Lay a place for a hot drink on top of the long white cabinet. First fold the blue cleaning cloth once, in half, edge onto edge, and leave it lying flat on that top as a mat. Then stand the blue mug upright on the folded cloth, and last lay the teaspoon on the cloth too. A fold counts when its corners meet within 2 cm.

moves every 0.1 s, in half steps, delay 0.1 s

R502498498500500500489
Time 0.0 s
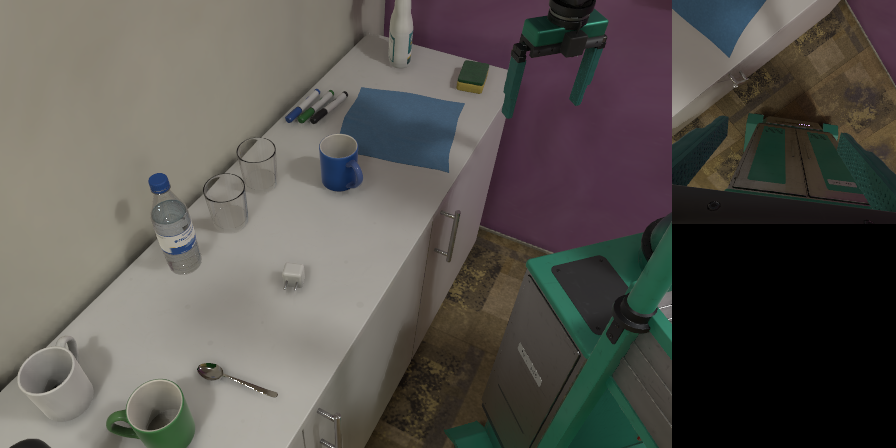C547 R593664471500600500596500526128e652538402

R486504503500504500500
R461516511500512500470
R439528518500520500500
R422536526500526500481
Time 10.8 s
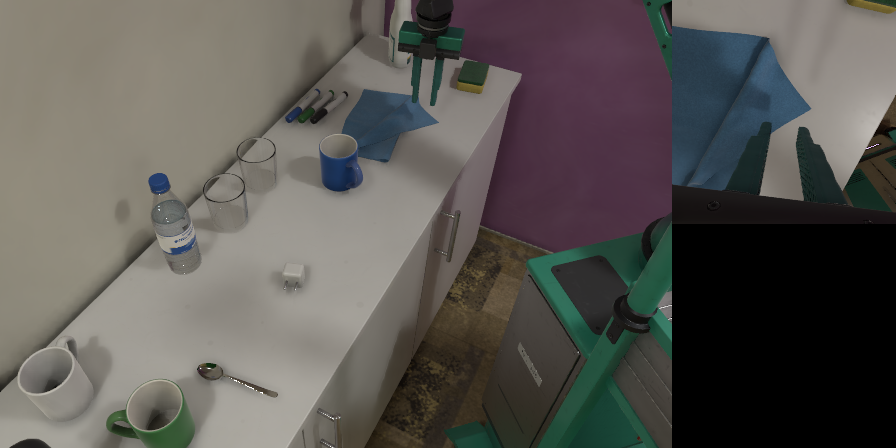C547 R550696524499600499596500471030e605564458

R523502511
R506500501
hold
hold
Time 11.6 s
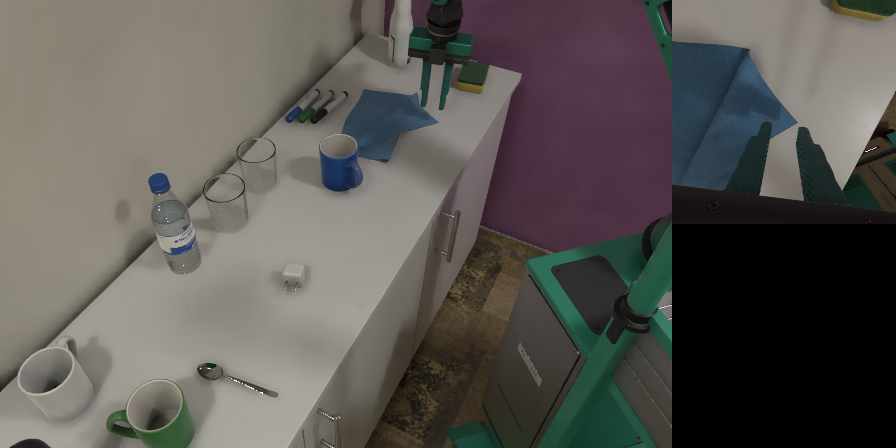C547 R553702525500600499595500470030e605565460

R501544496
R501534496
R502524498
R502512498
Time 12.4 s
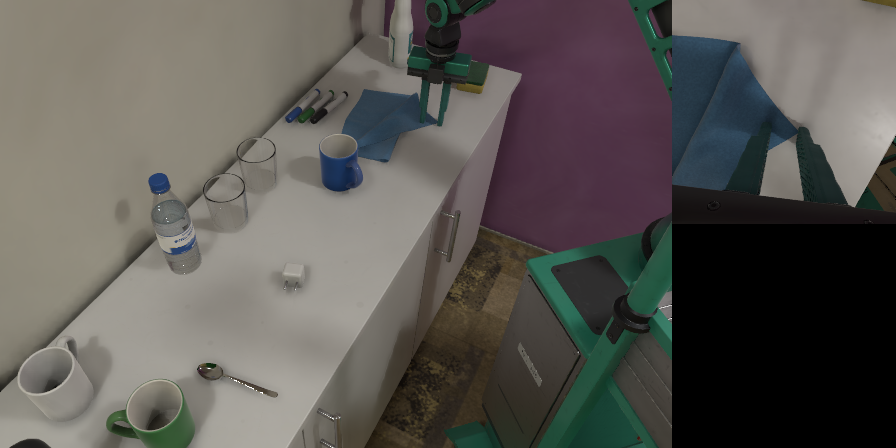C547 R553712525499600500595501469030e602569464

R500504498500500498500
hold
hold
hold
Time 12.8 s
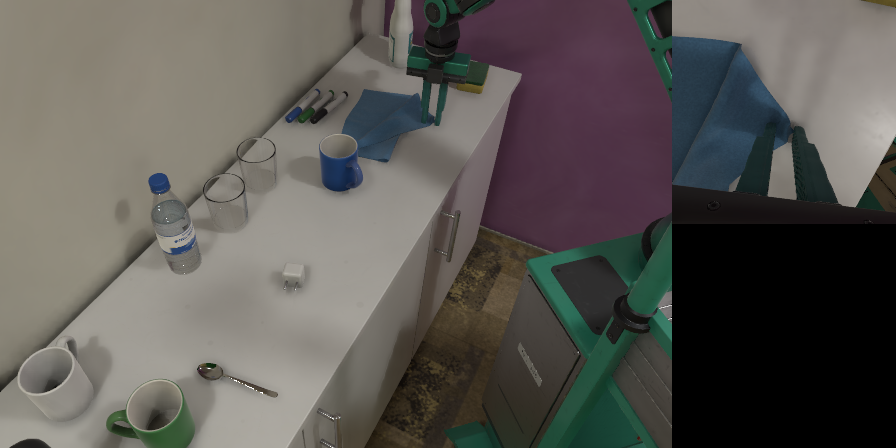C547 R553712525500600500595500469020e602570464

R502504498500500500490
R500504498
R498504498500500500495
R494504499500500500495
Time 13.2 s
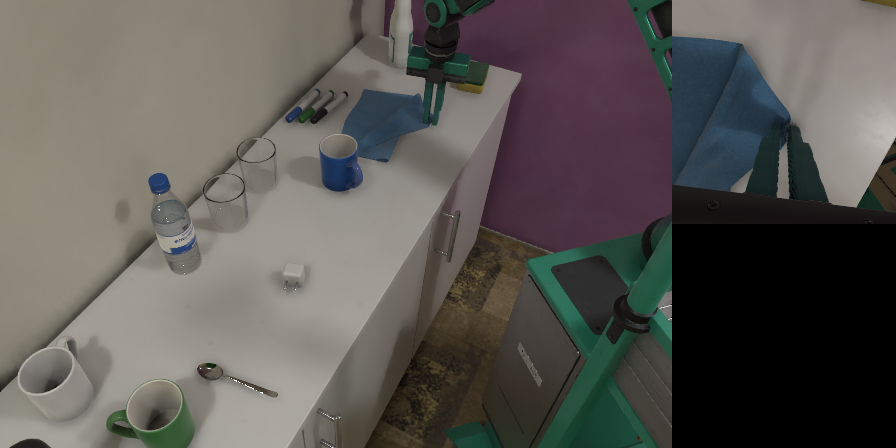C547 R552712525499600500595500469003e602570464

R494504499
R494504499
R494504499
hold
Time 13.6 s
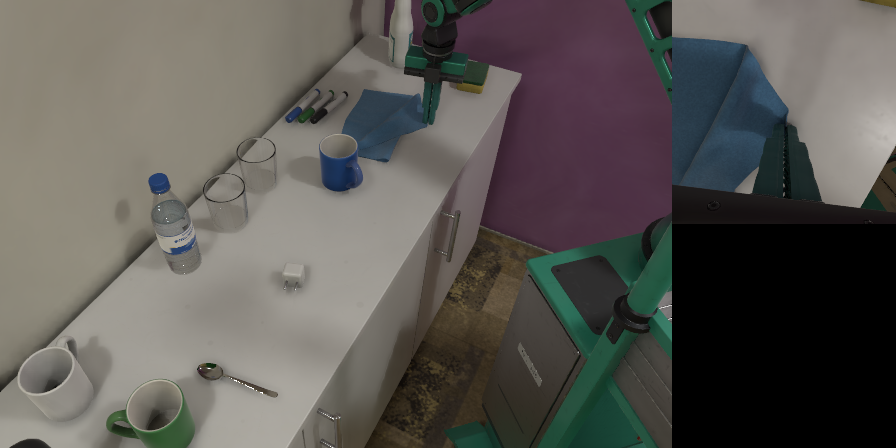C547 R551712526500600500595500469003e601570465

R497504497
hold
hold
R493482504500504500500
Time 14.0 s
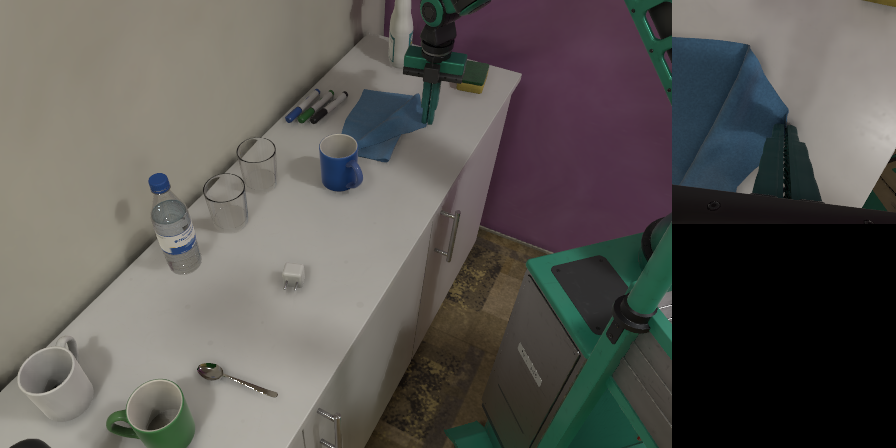C547 R551712526500600500595500469003e601570465

R484460512500510500500
R478446519500516500500
R473448525500520500500
R465452528500524500500
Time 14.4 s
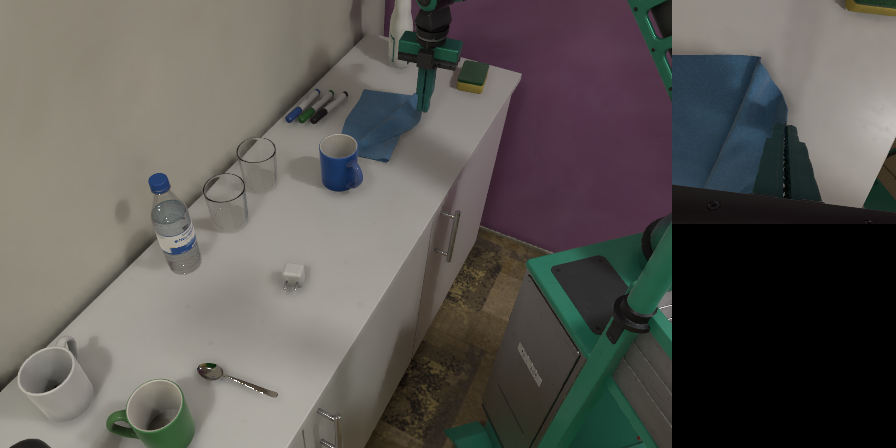C547 R546702530500600500591500459003e602570464

R460456530500528500500
R458462530500530500500
R453464529500530500500
R449472530500532500500
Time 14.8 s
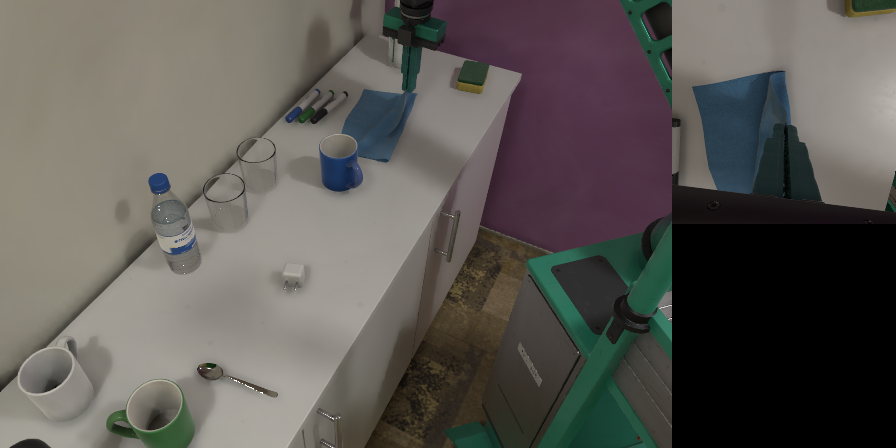C547 R538695536500600499582500442003e600572466

R449478528502532500500
R456486524502530500500
R465492518500524500500
R480496511500514502500
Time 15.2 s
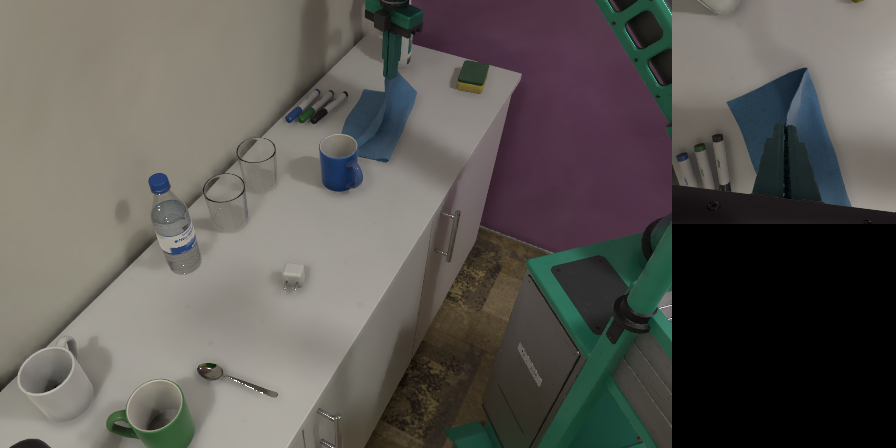C547 R528691542500600499566499425003e594580470

hold
hold
R502498498
hold
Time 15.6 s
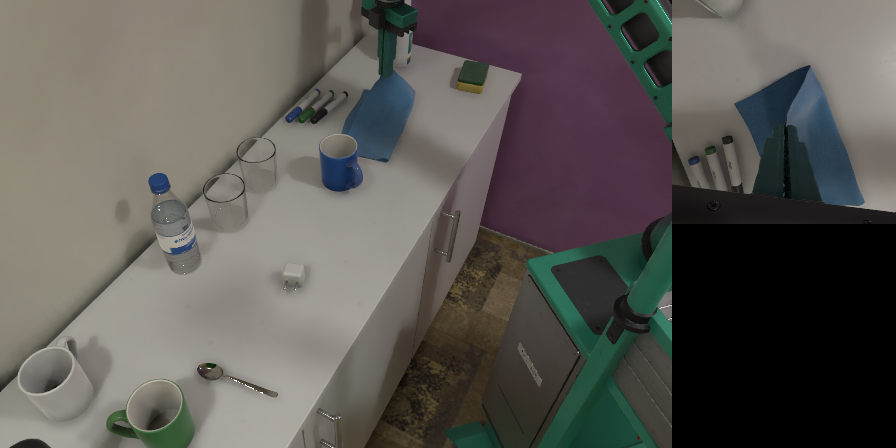C547 R526691543499600499563500423003e593582472

R492508508500504500500
R478522521500512500500
R469538528500518500500
R469544526502520500500
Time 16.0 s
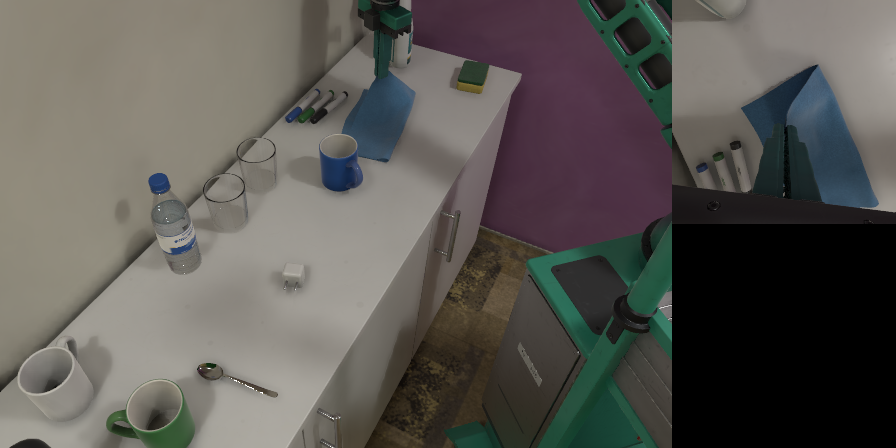C547 R522695548499600499557500418003e589589475

R476552520502518500500
R481558515500516500500
R488550509500510500500
R495538503502504502527
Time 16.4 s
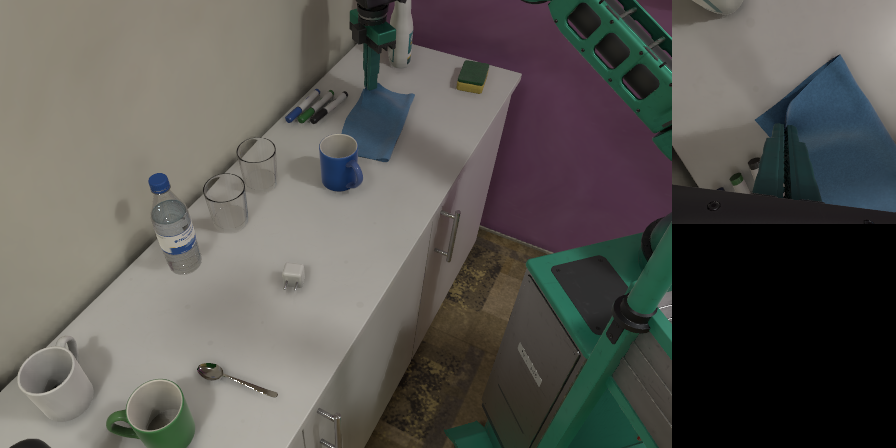C547 R517707552500600499547499412003e584601479

R498520500
R502506500
R502498498500500500500
R502498498
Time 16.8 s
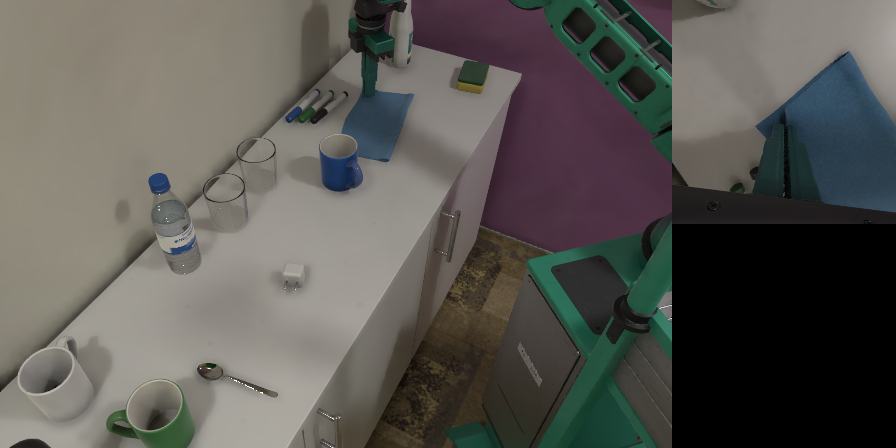C547 R517710552500600500547500412029e584602480

hold
R502498498500500500486
R498496502
R494496510
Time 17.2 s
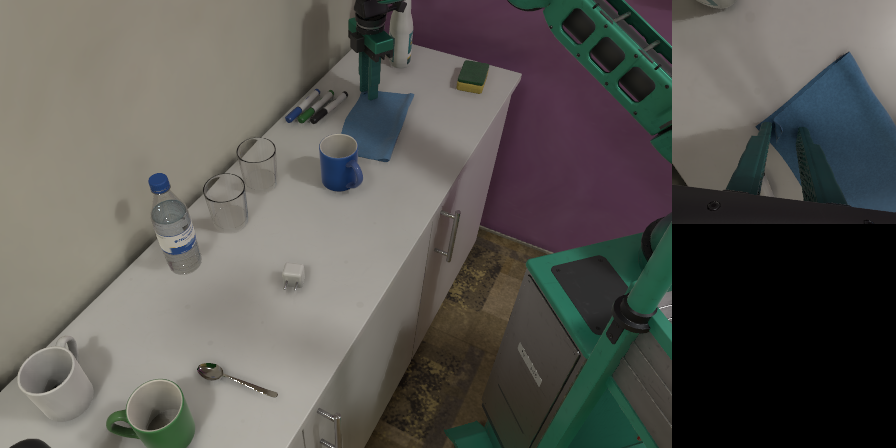C547 R517710553500600500547500412030e583603480

R491494516
R492494518
R491496514
R492500512
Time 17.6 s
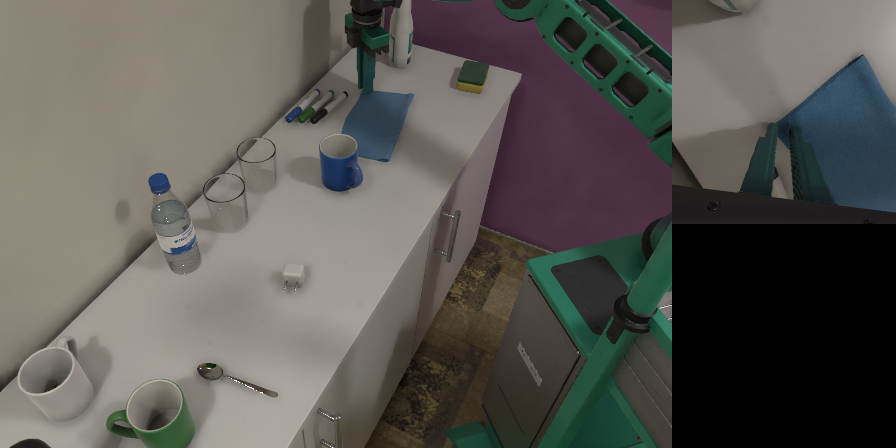C547 R514710557500600499547500412016e581609482

R496506509
R497506507
R500508502
R502506500
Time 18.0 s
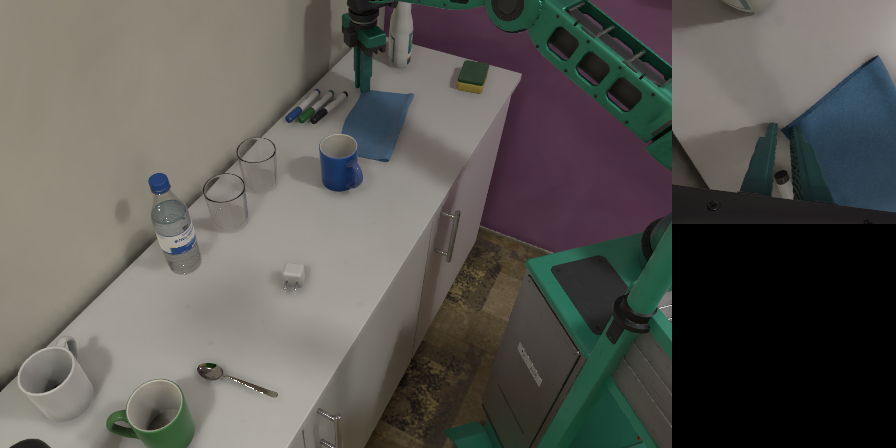C547 R513711559500600499547499412016e579613482

hold
hold
R503486493
R502462489500500500493
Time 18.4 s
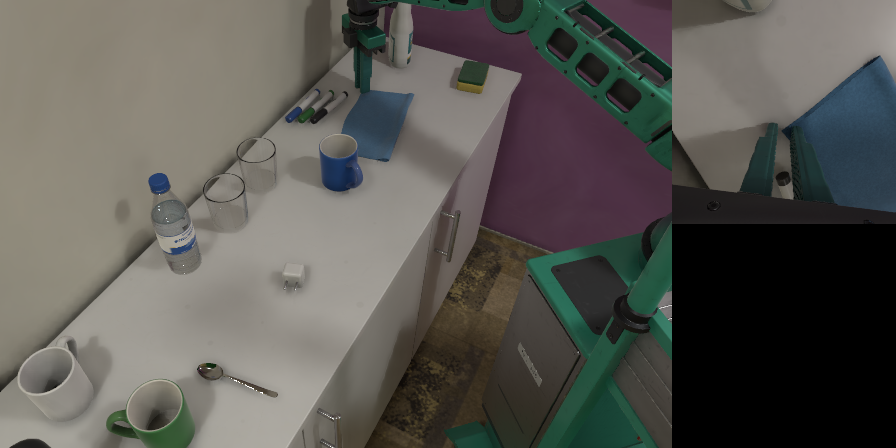C547 R513711559500600499547499412016e579614482

R497448462
R492454428500500502484
R490466410
R493480413
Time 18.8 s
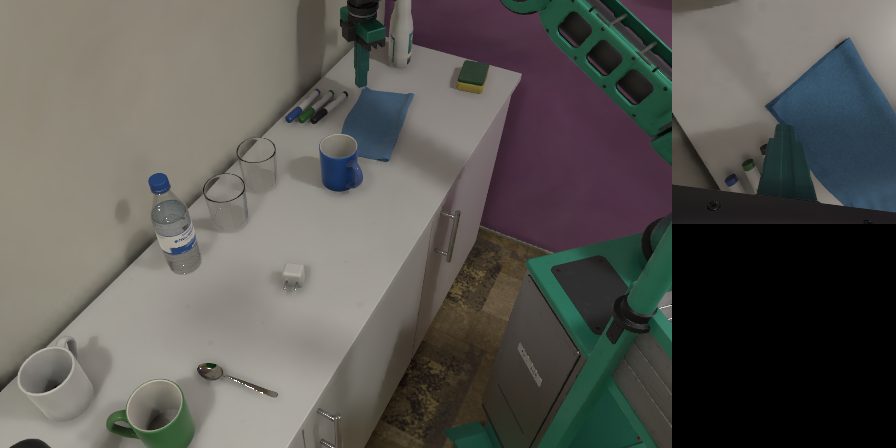C547 R512702546499600500547500412000e582598476

R495490442
R498494474
R501498494500500498500
hold
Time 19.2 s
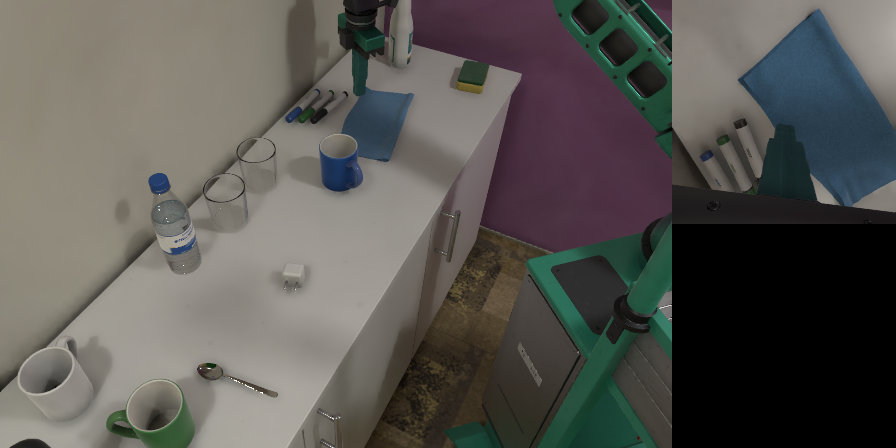C547 R511701539500600500547500412000e583593473

hold
R502500483
R503498458
R503496434
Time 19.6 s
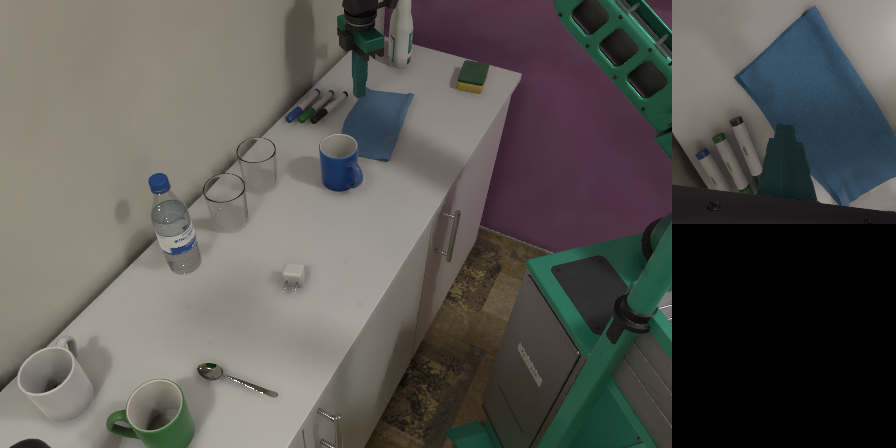C547 R511701535500600500547500412000e583591471

R504498419e504476483
R505500405e505472478
R504500403e506476480
R497506408
